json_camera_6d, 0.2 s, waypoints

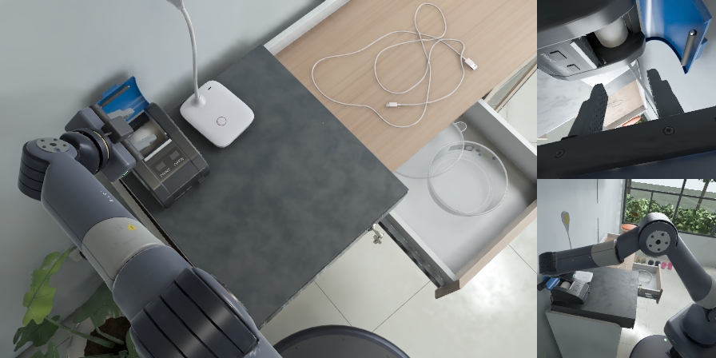R -222 -86 918, 31 -33 89, -65 -76 -6, 47. Camera 1833, 1 -33 -94
{"arm": {"position": [-0.222, -0.086, 0.918], "rotation": [-0.699, 0.557, 0.449, -0.646, -0.761, -0.060], "gripper": 0.047}}

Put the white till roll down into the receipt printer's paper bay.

{"arm": {"position": [-0.219, -0.082, 0.898], "rotation": [-0.714, 0.544, 0.441, -0.637, -0.766, -0.088], "gripper": 0.047}}
